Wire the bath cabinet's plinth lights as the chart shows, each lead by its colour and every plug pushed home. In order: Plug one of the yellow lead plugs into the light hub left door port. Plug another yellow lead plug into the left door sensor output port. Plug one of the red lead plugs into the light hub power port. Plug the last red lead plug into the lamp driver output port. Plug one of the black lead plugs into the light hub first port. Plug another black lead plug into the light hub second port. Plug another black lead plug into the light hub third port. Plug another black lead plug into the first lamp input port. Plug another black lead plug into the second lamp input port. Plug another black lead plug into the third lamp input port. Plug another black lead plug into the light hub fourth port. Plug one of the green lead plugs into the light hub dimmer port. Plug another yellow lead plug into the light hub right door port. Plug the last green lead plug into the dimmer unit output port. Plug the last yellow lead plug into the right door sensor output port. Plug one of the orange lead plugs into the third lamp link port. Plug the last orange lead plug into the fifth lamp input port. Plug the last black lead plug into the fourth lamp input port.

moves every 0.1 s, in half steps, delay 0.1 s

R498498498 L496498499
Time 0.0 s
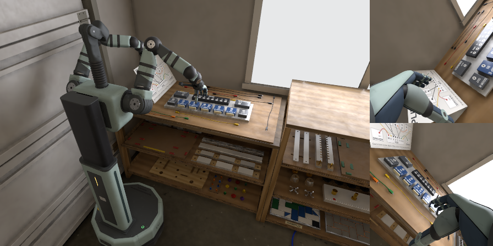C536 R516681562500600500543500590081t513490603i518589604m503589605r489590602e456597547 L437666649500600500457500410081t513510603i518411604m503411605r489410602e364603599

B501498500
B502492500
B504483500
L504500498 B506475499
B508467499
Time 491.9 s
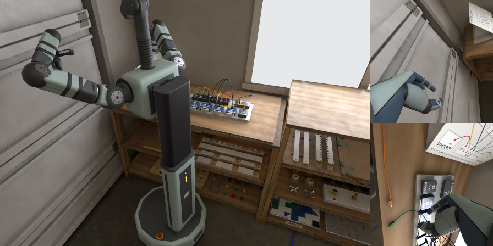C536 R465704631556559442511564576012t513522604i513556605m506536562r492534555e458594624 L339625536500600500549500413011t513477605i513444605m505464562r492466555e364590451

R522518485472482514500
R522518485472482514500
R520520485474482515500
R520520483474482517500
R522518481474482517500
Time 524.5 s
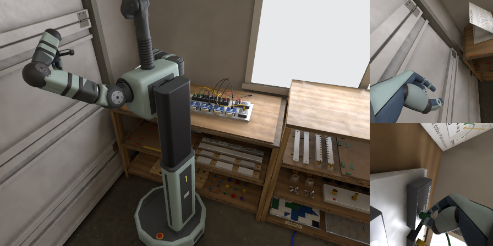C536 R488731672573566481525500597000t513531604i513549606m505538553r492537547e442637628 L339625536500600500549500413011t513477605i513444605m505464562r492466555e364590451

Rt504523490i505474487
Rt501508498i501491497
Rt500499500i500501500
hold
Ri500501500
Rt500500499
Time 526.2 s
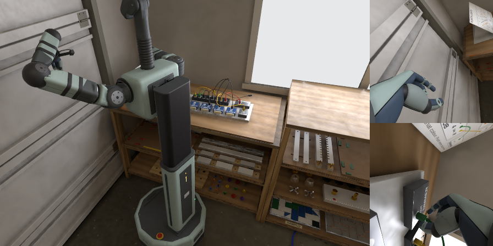C536 R486728673573566481525500597012t513522605i513557605m505537560r492534555e442636628 L339625536500600500549500413011t513477605i513444605m505464562r492466555e364590451

R469452510500502502500m500500502
R472448514502504504500m500500502
R472444514503506508500
R473444511503508510500
R479444511503510510500
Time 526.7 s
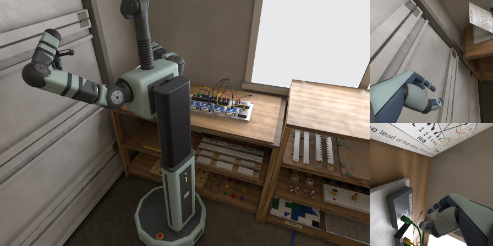C536 R477715676569569480528500596012t513522605i513557605m505536562r492534555e440625626 L339625536500600500549500413011t513477605i513444605m505464562r492466555e364590451

R485448512501510510500
R491458509501508508500
R493468509503506506500
R499484504
R500494500
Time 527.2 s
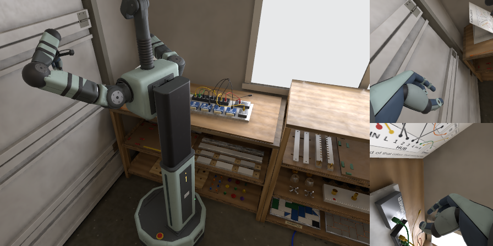C536 R473704679563574476535500594012t513522605i513557605m505536562r492534555e442614625 L339625536500600500549500413011t513477605i513444605m505464562r492466555e364590451

hold
hold
R509500505504502503500
R515502510509506507500
R524502517513512510500
R529502523518514514500
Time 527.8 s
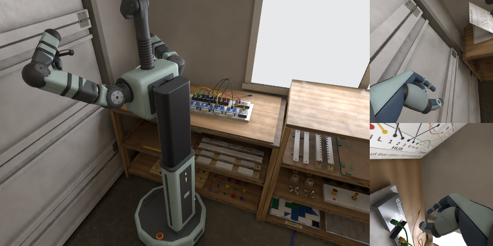C536 R474704680561576477537498593012t513522605i513557605m505536562r492534555e444614626 L339626536500600500549500413011t513477605i513444605m505464562r492466555e364590451

R536502526520516516500
R538504525522516517500
R540506525522516517500
R543508521522516517500
R545508518522518517500
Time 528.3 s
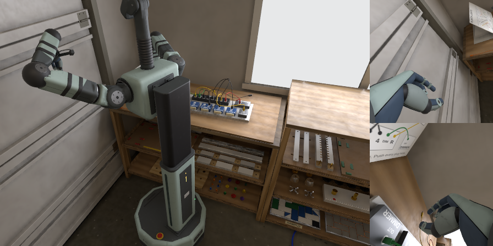C536 R483706687546587485551488585012t513522605i513557605m505536562r492534555e453613631 L339625536500600500549500413011t513477605i513444605m505464562r492466555e364590451

R546508516524518517500e549504518
R544508515524516517500
R544510513522516517500
R548510510522518515500
R551510508522518515500
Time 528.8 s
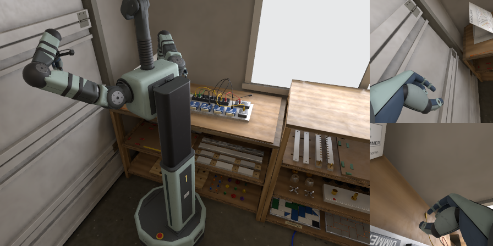C536 R494709692531595498566480572012t513522605i513557605m505536562r492534555e466613635 L339625536500600500549500413011t513477605i513444605m505464562r492466555e364590451

R555512507522516517500
R562514508522516517500
R565516506522518517500
R565518502524518517500
R566520500524518517500
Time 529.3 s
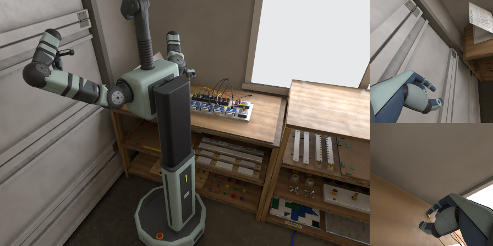C536 R508713695517598514580478556012t513522605i513557605m505536562r492534555e480615638 L339625536500600500549500413011t513477605i513444605m505464562r492466555e364590451

R566520500522516515500
R566518500522516515500
R564518498522518517500
R564520496522518517500
R564522494522516517500
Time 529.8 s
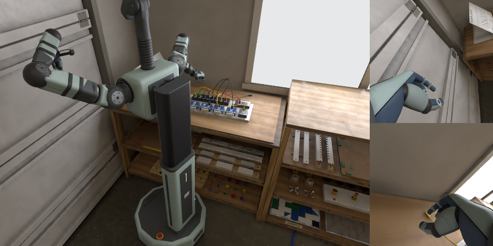C536 R526718696506594533591481537012t513522605i513557605m505536562r492534555e495620638 L339625536500600500549500413011t513477605i513444605m505464562r492466555e364590451

R564524494524516515500
R562524494524518515500
R562526494522518517500
R562528494522516517500
R561528490522516515500
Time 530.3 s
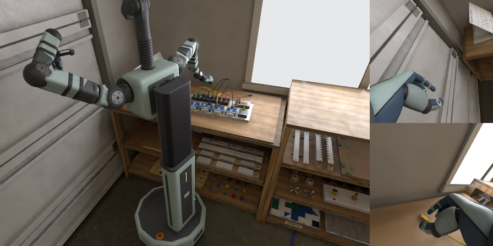C536 R542725696499586552598490518012t513522605i513557605m505536562r492534555e509627635 L339625536500600500549500413011t513477605i513444605m505464562r492466555e364590451

R557526489520514514500
R543520490516512512500
R530514494511508509500
R516508496507504505500
hold
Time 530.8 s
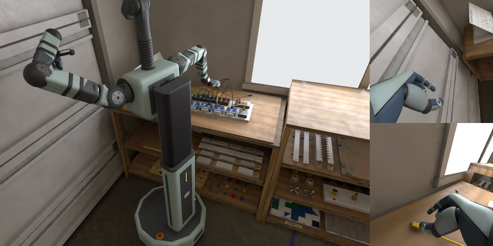C536 R555732695497576565600500506012t513522605i513557605m505536562r492534555e520636629 L339625536500600500549500413011t513477605i513444605m505464562r492466555e364590451

hold
hold
hold
hold
R500496498
R499496496
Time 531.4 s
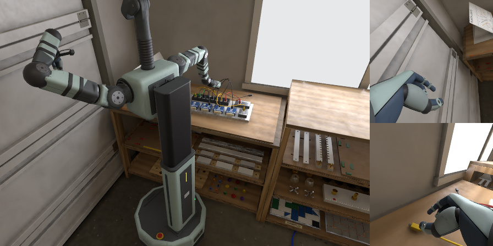C536 R556732695496575566600500505012t513522605i513557605m505536562r492534555e521637629 L339625536500600500549500413011t513477605i513444605m505464562r492466555e364590451

hold
hold
hold
R501502504500498498500e487508508 Le500498502
R499514508500496498500e472520514
R495528511500494500500
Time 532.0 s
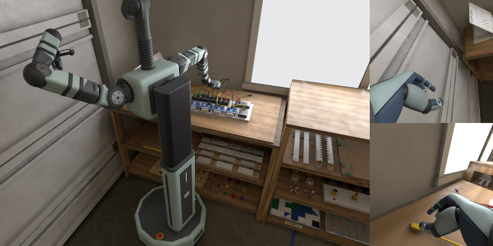C536 R556732695496575566600500506012t513522605i513557605m505536562r492534555e520637630 L339625536500600500549500413011t513477605i513444605m505464562r492466555e364590451

R494536513500492500500
R496538515500494500500
R498540516500496500500
R500532512
R501522504
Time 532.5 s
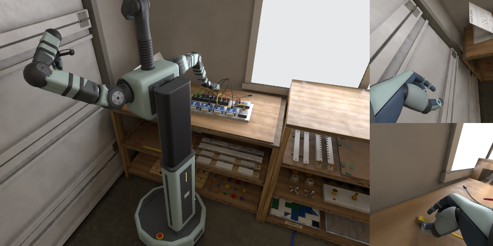C536 R555742700493575565599500511012t513522605i513557605m505536562r492534555e510650633 L339625536500600500549500413011t513477605i513444605m505464562r492466555e364590451

R502508500
hold
Rt499500500
hold
Rt499502500i500499500
R501500496t499505500i500496500
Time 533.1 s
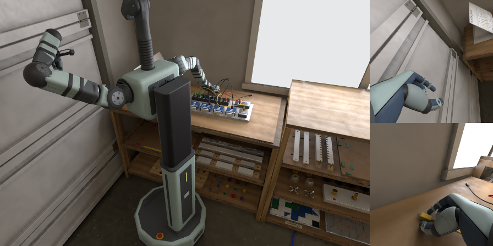C536 R555745701493575565599500511012t513522605i513556605m505536562r492534555e508654632 L339625536500600500549500413011t513477605i513444605m505464562r492466555e364590451

R501502496
Rt499505500i500495500
Rt499505500i501495500
Rt499505500i501495500
Rt499506500i501495500
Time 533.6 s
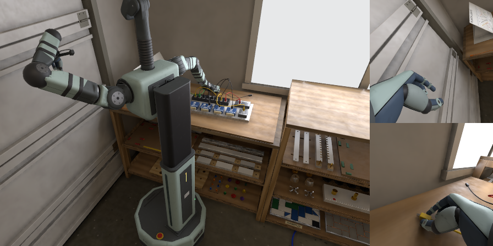C536 R555745700493575565599499511004t514527605i513551606m505536562r492534555e508655632 L339625536500600500549500413011t513477605i513444605m505464562r492466555e364590451

Rt498504499i500496499
Rt499512496i501489496m500500498r500500498
Rt500519492i503482492m500500497
Rt501522490i504480491r500500497
Rt501523490i504479490m500500497
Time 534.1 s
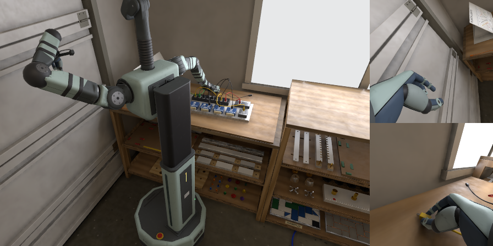C536 R555745700493575565599500511000t515530605i514549605m505537560r492534554e508655632 L339625536500600500549500413011t513477605i513444605m505464562r492466555e364590451

Rm500500497r500500498
Rt501522491i504480491r500500498
R499498496
R499488496500498498500m500500497r500500498
R498474496498496498500t500519492i503482492r500500498
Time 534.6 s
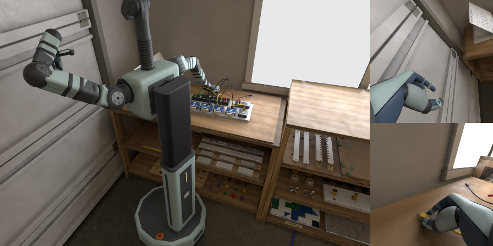C536 R555745700493576565599499511000t514530605i513549605m506537557r492534551e508654632 L339625536500600500549500413011t513477605i513444605m505464562r492466555e364590451

R492456497498496496500t500513496i502488496r500500498
R487444496497494494500t500510497i500490497m500500498r500501498
R485444494497494492500t503510497i497490496
R485452494495492491500t504512496i500488495m500501498e520448495
R481456496495490491500t503514495i502486494r500501499e495452507
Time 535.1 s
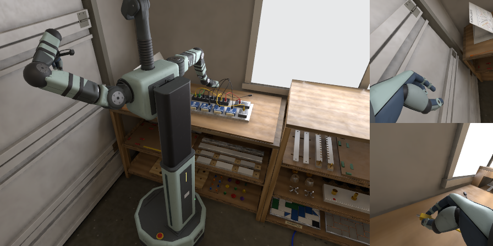C536 R552733700494578562599495516001t513530605i513549606m506537554r492535548e515641632 L339625536500600500549500413011t513477605i513444605m505464562r492466555e364590451

R478450499495490491500t502511497i502490497
R472438502492488487500
R468428502490486485500r499501499
R464424501490486483500t501511496i501488496
R462428499492486483500t502513495i502486494r500501500
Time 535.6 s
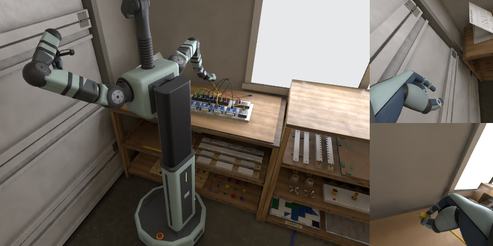C536 R545718700496583555595485528001t514530605i514550606m506538553r491536547e508625635 L339625536500600500549500413011t513477605i513444605m505464562r492466555e364589451

R461432497492486483500t501512496i502487496
R459432497490484483500t501510497i502490497e439444498
R455436498490484483500
R453438496490486483500i501490496
R453442496490486483500
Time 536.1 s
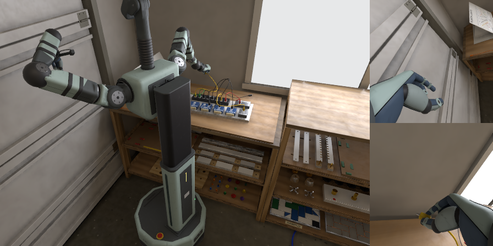C536 R534701700503588548586474543001t514530605i514549606m506538552r492537547e493609635 L339625536500600500549500413011t513477605i513444605m505464562r492466555e364590451

R453446496490484483500
R451454494490484483500
R449458492490484481500
R446460487487482479500
R441460483487480479500
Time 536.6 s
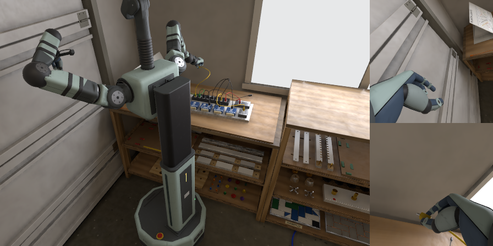C536 R521688698511591540574465558001t514530605i513549605m506538552r492537547e480598631 L339625536500600500549500413011t513477605i513444605m505464562r492466555e364590451

R433458480487480479500
R425458477487482477500
R424462473487482477500
R428466471487482479500
R430470473487480479500
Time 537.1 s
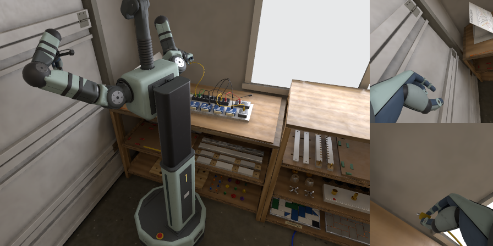C536 R502678693523592532554461574001t514530605i513549605m506538552r492537547e464589622 L339625536500600500549500413011t513477605i513444605m505464562r492466555e364590451

R438476472487480479500
R446484471487480479500
R454492470487482479500
R461498467487482479500
R465506462485482480500
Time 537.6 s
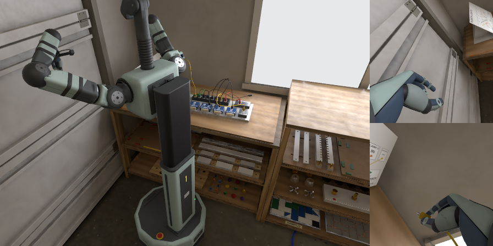C536 R487673685536590526532462587000t515531605i513548605m506538552r492537547e451585612 L339625536500600500549500413011t513477605i513444605m505464562r492466555e364590451

R469512460487480477500
R470518457487480479500
R470526455487482479500
R468534454487482479500
R468540454487480479500
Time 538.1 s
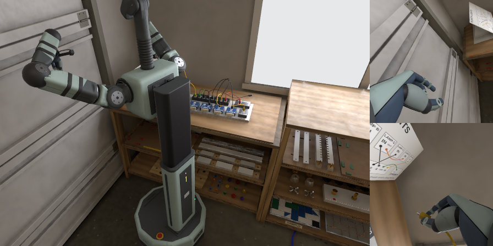C536 R478678674549584523509469595000t515531605i513548605m506538552r492537547e440587606 L339625536500600500549500413011t513477605i513444605m505464562r492466555e364590451

R472542457487480479500e463532491
R479544458485482478500
R483544462485482478500
R484544468487480479500
R486552468488482481500
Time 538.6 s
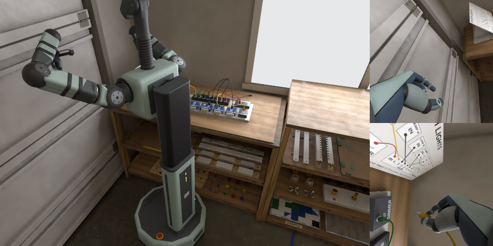C536 R471689663561576523486482597000t515531605i513548605m506538552r492537547e429596602 L339626536500600500549500413011t513477605i513444605m505464562r492466555e364590451

R488560469490484483500
R490568471490486485500
R495572474492486485500
R502572482492488487500
R507574491493490491500
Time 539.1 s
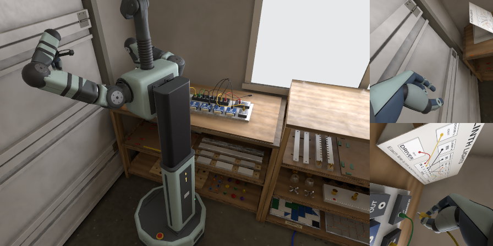C536 R468706656569568525471494595000t515531605i513548605m506538552r492537547e420613601 L339626536500600500549500413011t513477605i513444605m505464562r492466555e364590451

R510574497495492495500
R508570499
R504560498
R502546498500500500500
R502530498
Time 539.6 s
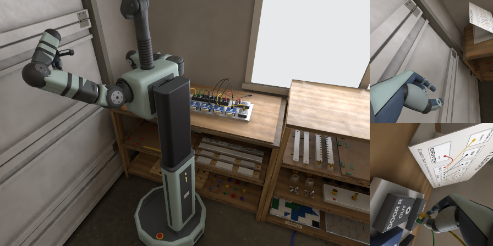C536 R469725655570566526466498594000t515531605i513548605m506538552r492537547e418632603 L339625536500600500549500413011t513477605i513444605m505464562r492466555e364590451

R502512500
hold
hold
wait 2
R504500499
R504502501
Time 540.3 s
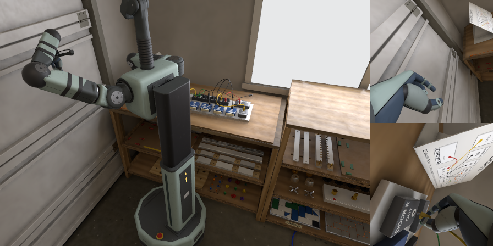C536 R469727655570566527466498594000t515531605i513548605m506538552r492537547e419636604 L339625536500600500549500413011t513477605i513444605m505464562r492466555e364590451

hold
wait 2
R504502499
R504504498
R504506498
R502508498
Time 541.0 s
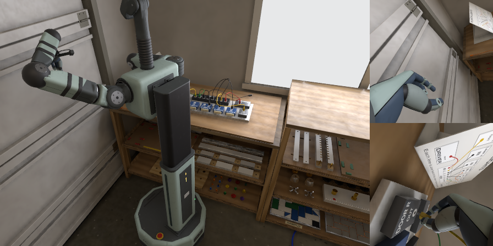C536 R470728655570566527466498594000t515531605i513548605m506538552r492537547e419637604 L339626536500600500549500413011t513477605i513444605m505464562r492466555e364590451

hold
hold
hold
R502502500
R502504500
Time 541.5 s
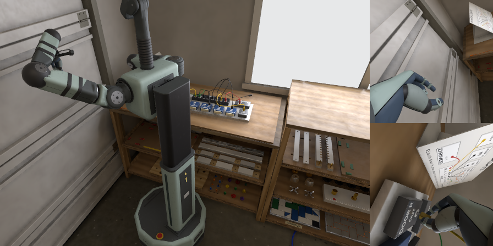C536 R470729655570566526466498594000t514531605i513548605m506538552r492537547e419638604 L339626536500600500549500413011t513477605i513444605m505464562r492466555e364590451

R502504500
R502504500
R502506500
R502508500t500511496i502490496
Rt501513495i502488495
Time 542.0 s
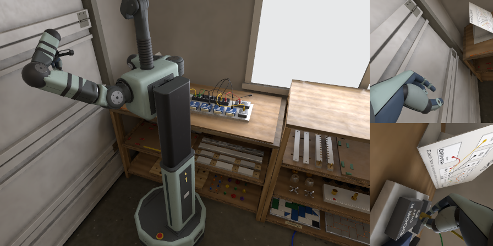C536 R470730655570566527466498594000t514531605i513548605m506538552r492537547e419639604 L339626536500600500549500413011t513477605i513444605m505464562r492466555e364590451

R504506498t502515494i503486494
R504504498t503516494i503483494
Rt503518493i503481492
Rt503519492i503479491
Rt504522490i504476488
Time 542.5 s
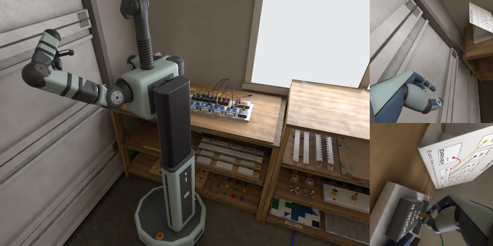C536 R469730655570566527466498594000t513532604i515548606m506538552r492537547e419640604 L339626536500600500549500413011t513477605i513444605m505464562r492466555e364590451

Rt505527486i505471483
Rt505529485
Ri506470483
Rt505529484
R504506498
